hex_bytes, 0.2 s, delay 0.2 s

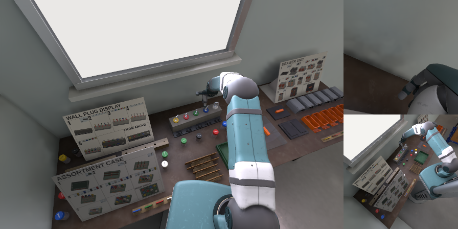R 218 811 659, -2 96 -27, 6 27 96, 35, tips 16 12 124, 15 80 126, 7 43 74. Base. Camera 910, 0 82 58, 100 0 0

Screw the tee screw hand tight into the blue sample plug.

7FA79A73779E7AC787A8B8047E6802800800800800800800800800800
